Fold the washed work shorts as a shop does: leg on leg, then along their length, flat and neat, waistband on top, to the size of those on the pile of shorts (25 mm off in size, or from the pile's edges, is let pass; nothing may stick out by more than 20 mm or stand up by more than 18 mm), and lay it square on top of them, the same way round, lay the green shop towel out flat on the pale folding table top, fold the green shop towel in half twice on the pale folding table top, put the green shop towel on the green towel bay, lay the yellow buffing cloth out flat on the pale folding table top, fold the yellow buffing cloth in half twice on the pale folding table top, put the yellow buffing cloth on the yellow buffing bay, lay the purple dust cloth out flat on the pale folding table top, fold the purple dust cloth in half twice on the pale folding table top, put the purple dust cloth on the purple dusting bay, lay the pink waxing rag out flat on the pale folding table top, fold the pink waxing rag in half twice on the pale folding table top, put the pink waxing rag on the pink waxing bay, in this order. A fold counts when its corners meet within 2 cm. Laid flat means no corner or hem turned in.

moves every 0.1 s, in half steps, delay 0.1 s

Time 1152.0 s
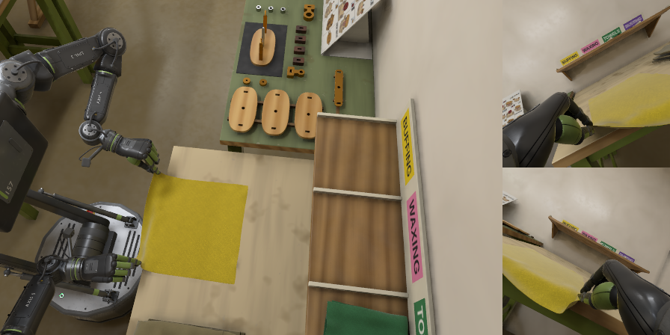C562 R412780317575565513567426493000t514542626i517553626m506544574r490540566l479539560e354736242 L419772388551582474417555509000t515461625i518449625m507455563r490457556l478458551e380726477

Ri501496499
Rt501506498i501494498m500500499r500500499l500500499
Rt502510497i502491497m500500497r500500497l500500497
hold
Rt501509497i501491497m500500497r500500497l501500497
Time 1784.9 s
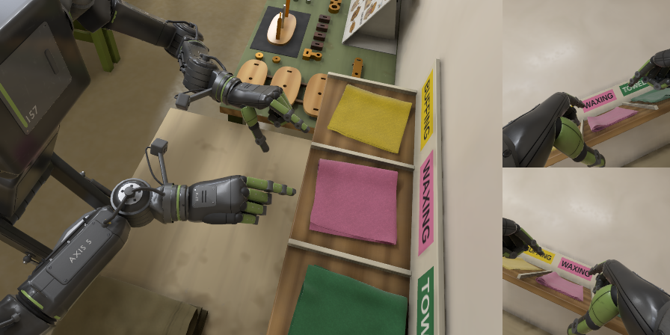C555 R505647332579560516562423483072t515488623i515606624m506544574r490540566l478539559e405640266 L515647372559559445438577517071t515512623i515395624m507457574r490460566l478461560e455667473

R437486476498502502500 L463486555502498500500
R441484472 L465484555502498500500
R453486475498502500500 L473484547502498500500
R469492481 L483486534
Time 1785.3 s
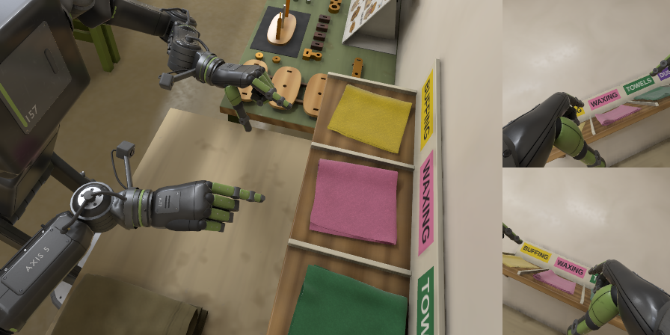C555 R494644327578560515562424483072t515488623i515606624m506544574r490540566l478539559e396638262 L509645382560560447438577517072t515513623i515395624m507457574r490460566l478461560e451665482

R486496488 L492494518
Le502490508
hold
R498498502
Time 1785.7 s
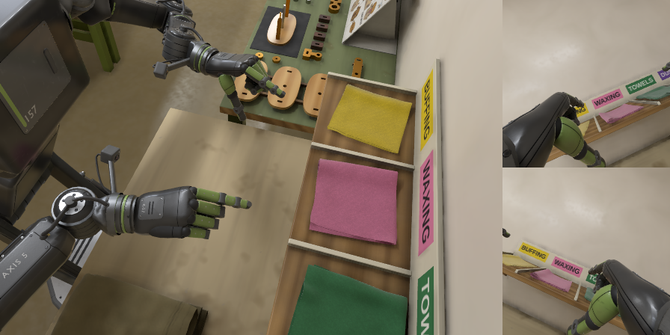C555 R490643324578561514562424483072t515488623i515606624m506544574r490540566l478539559e391636260 L507643387560560447438577517072t515513623i515395624m507457574r490460566l478461560e449662487

hold
hold
hold
hold
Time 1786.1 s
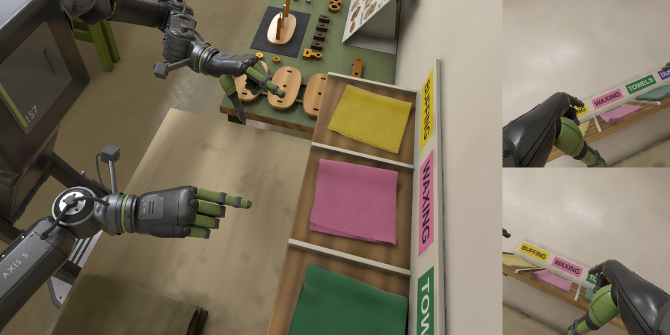C555 R490643325578560514562423483072t515488623i515606624m506544574r490540566l478539559e391636260 L507643387560560447438577517072t515513623i515395624m507457574r490460566l478461560e449662487

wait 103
B499500500
B493500500
B482500500
B470500500
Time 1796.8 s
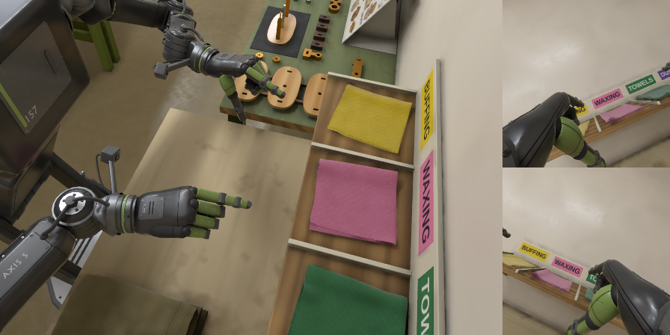C555 R489644325578561514562424483072t515488623i515606624m506544574r490540566l478539559e390636260 L506644387560560447438577517072t515513623i515395624m507457574r490460566l478461560e448662487

B460500500
B451500501
B444500501
B438500501
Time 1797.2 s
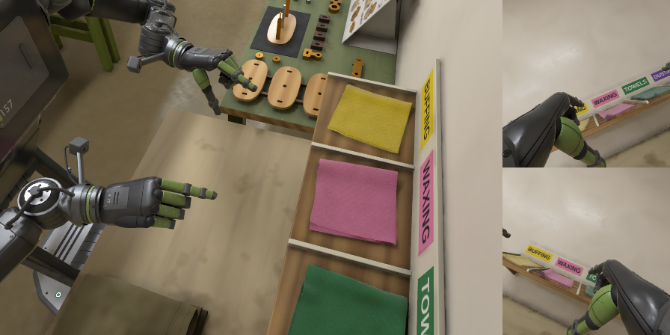C555 R470643330578560514562423483072t515488623i515606624m506544574r490540566l478539559e368636266 L487643392560560447438577517072t515513623i515395624m507457574r490460566l478461560e426662494

B434500500
B433500500
B435500500
B437500501
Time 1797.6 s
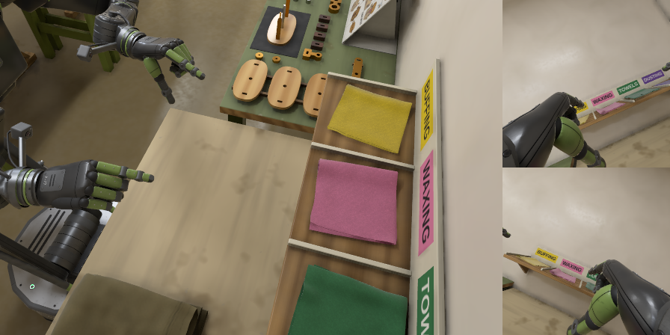C555 R446643337578560514562423483072t515488623i515606624m506544574r490540566l478539559e348636272 L463643399560560447438577517072t515513623i515395624m507457574r490460566l478461560e406662499

B442499501
B448499501
B457500500
B466500500
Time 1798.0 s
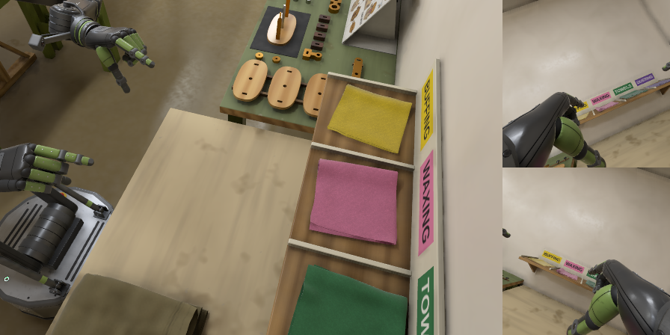C555 R422643344578560514562423483072t515488623i515606624m506544574r490540566l478539559e324636279 L438643406560560447438577517072t515513623i515395624m507457574r490460566l478461560e381662506

B477500500
B489500500
hold
hold
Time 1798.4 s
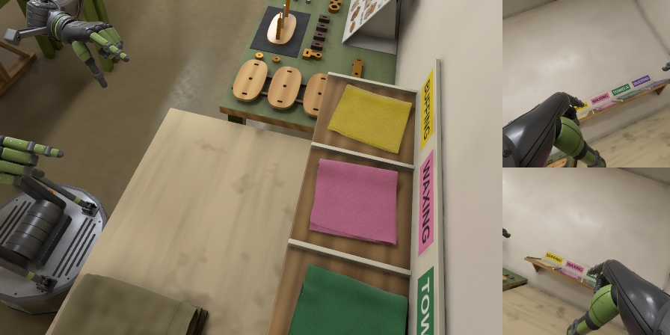C555 R411643347579560514562423483072t515488623i515606624m506544574r490540566l478539559e314636282 L428643409561560447438577517072t515513623i515395624m507457574r490460566l478461560e371662509

hold
hold
hold
hold
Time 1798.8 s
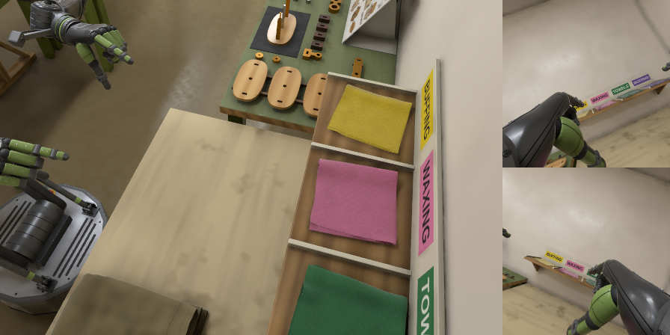C555 R413644347578561514562424483072t515488623i515606624m506544574r490540566l478539559e314636282 L430644409560560448438577517072t515513623i515395624m507457574r490460566l478461560e371662509

hold
hold
L500498500
hold
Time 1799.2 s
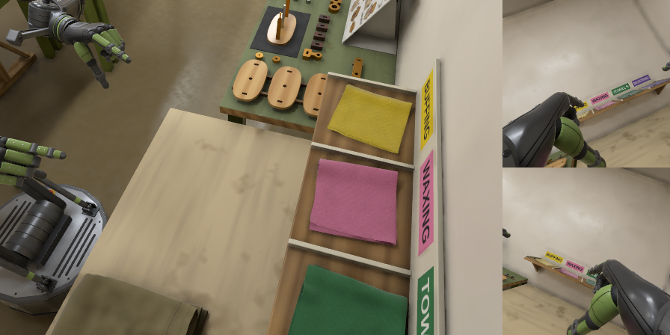C555 R412643347578561514562424483072t515488623i515606624m506544574r490540566l478539559e314636282 L429643409560560448438577517072t515513623i515395624m507457574r490460566l478461560e371662509

hold
hold
hold
hold
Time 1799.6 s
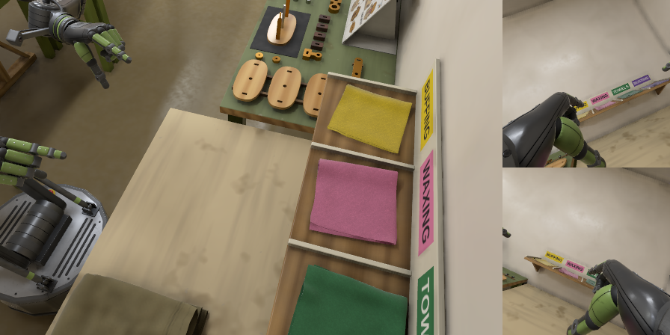C555 R412643347578561514562423483072t515488623i515606624m506544574r490540566l478539559e314636282 L429643409560560447438577517072t515513623i515395624m507457574r490460566l478461560e371662509

hold
hold
hold
hold
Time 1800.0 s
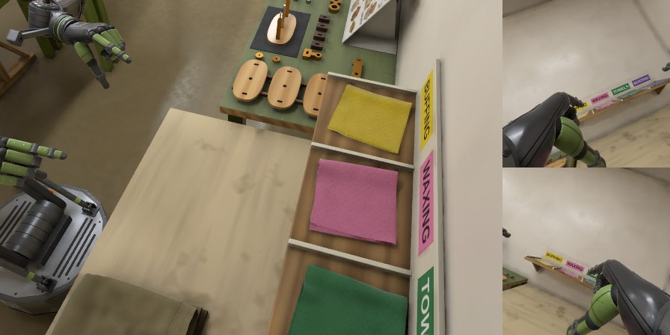C555 R412643347578561514562424483072t515488623i515606624m506544574r490540566l478539559e314636282 L429643409560560447438577517072t515513623i515395624m507457574r490460566l478461560e371662509

hold
hold
